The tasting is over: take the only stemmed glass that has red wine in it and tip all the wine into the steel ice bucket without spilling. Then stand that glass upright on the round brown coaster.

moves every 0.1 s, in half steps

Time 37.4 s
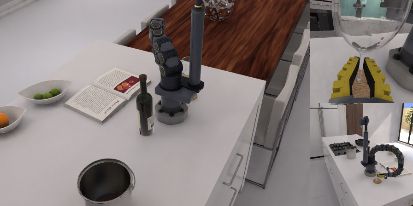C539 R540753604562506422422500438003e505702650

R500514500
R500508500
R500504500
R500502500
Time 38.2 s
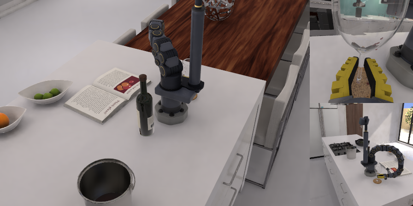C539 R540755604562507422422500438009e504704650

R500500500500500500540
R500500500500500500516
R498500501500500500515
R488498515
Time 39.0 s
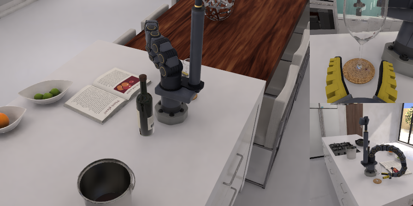C539 R530752616562507422421500438063e495702651

R454476555
R468480539
R481486522500500500500
R490494511
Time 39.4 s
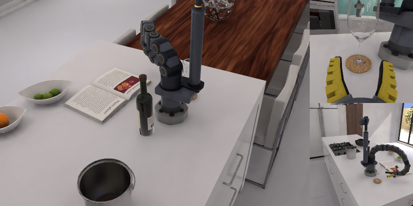C539 R524748623562507422421500438063e488699653

hold
hold
hold
hold
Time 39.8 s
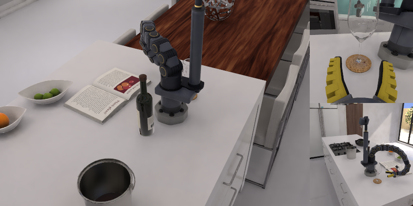C539 R524748624562507422421500438063e488699653

hold
hold
R503500501
hold
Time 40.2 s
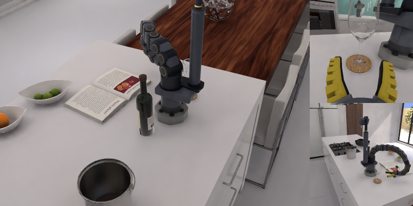C539 R524748624562507422421500438063e488699653

hold
hold
hold
hold
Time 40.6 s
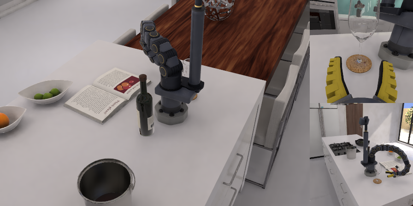C539 R524748624562507422421500438063e488699653

hold
hold
hold
hold
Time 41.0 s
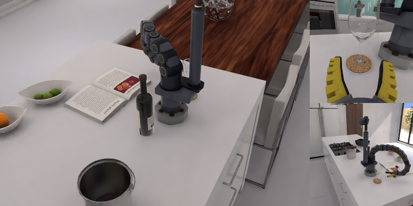C539 R524748624562507422421500438063e488699653

hold
hold
hold
hold
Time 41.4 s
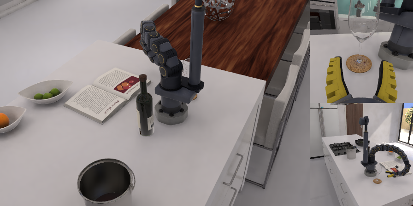C539 R524748624562507422421500438063e488699653

hold
hold
hold
hold
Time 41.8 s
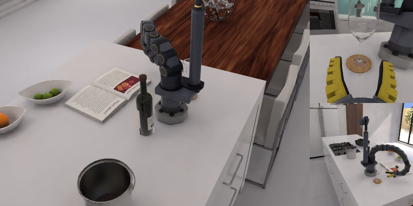C539 R524748624562507422421500438063e488699653

done
